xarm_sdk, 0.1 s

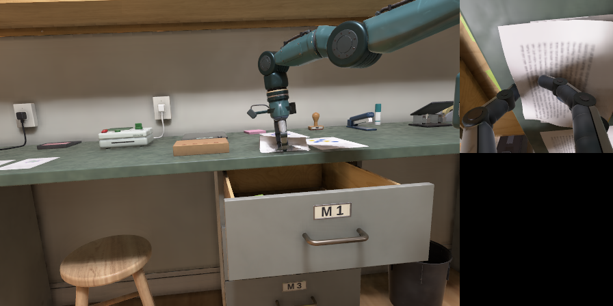R 548 320 201, -8 -8 -99, 98 -18 -6, 26, tips 0 -22 122, 10 8 122, -10 29 123. Camera -228 532 336, 98 -8 -18, -9 -99 -5
arm.set_servo_cartesian([548.4, 319.5, 201.1, -176.5, 5.3, 80.0])
arm.set_gripper_position(206)
arm.move_thumb(0.0, -21.6, 121.8)
arm.move_index(9.7, 8.4, 122.5)
arm.move_middle(-9.7, 28.6, 122.8)

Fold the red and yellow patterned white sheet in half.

arm.set_servo_cartesian([548.2, 318.2, 198.3, -176.6, 3.6, 80.0])
arm.set_gripper_position(217)
arm.move_thumb(0.0, -22.1, 121.4)
arm.move_index(9.7, 9.2, 123.1)
arm.move_middle(-9.7, 30.9, 122.9)
